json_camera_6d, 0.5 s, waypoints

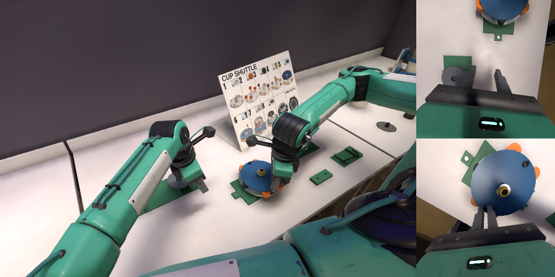R 202 139 697, -2 77 63, 20 -62 76, 9. L -22 127 666, 32 64 70, 39 59 -71, 44. Base. Camera 1471, 0 -77 -64
{"right": {"position": [0.202, 0.139, 0.697], "rotation": [-0.981, -0.137, 0.141, 0.196, -0.620, 0.760], "gripper": 0.009}, "left": {"position": [-0.022, 0.127, 0.666], "rotation": [0.866, -0.497, 0.059, 0.387, 0.589, -0.710], "gripper": 0.044}, "base": [0.000, 0.000, 0.000]}

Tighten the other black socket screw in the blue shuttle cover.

{"right": {"position": [0.202, 0.139, 0.697], "rotation": [-0.543, -0.547, 0.638, 0.840, -0.337, 0.426], "gripper": 0.007}, "left": {"position": [-0.022, 0.127, 0.667], "rotation": [0.866, -0.497, 0.059, 0.387, 0.589, -0.710], "gripper": 0.044}, "base": [0.000, 0.000, 0.000]}
